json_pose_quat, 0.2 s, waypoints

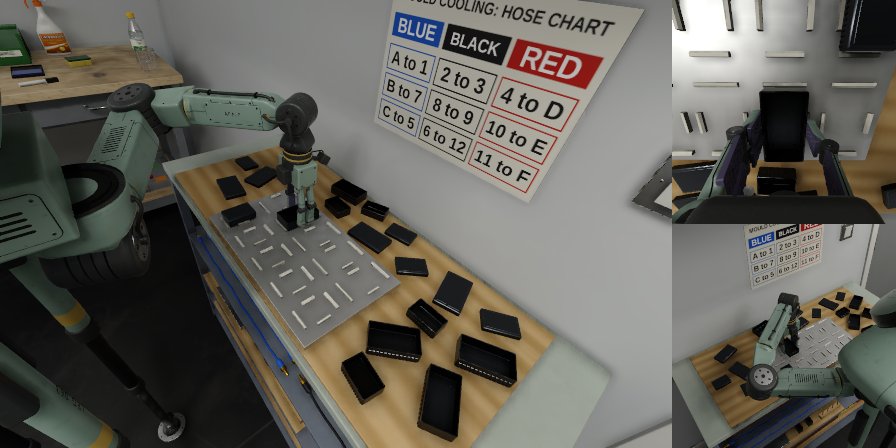R 613 49 902, 0 0 -100, 0 100 0, 52. Base. Camera 280 -469 1392, 51 57 -65, 78 -62 7
{"arm": {"position": [0.613, 0.049, 0.902], "rotation": [0.001, 0.000, 1.000, 0.000], "gripper": 0.052}, "base": [0.000, 0.000, 0.000]}

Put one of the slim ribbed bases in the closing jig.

{"arm": {"position": [0.612, 0.049, 0.899], "rotation": [0.002, 0.000, 1.000, -0.002], "gripper": 0.060}}
